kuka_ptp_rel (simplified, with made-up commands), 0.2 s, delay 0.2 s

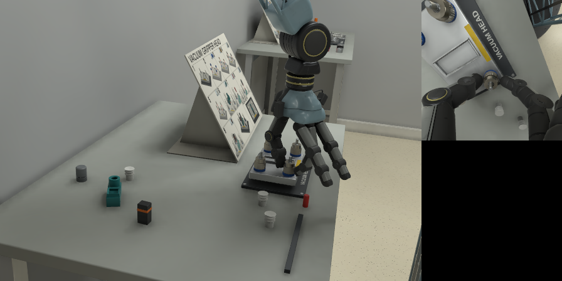R joints -40 84 -4 132 -6 -37 -109, 279 148 64, 0 0 -100, -90 44 0, 29, tips 0 -28 176, 30 124 157, 0 25 178, -30 124 157. Torso joints 911. Base. Camera 49 1141 488, 37 -86 -35, -91 -41 5

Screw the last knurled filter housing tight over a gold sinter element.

PTP_REL {A1 -7.01, A2 1.49, A3 -4.30, A4 -0.01, A5 -5.71, A6 -2.39, A7 -8.92}
GRIP(29.3)
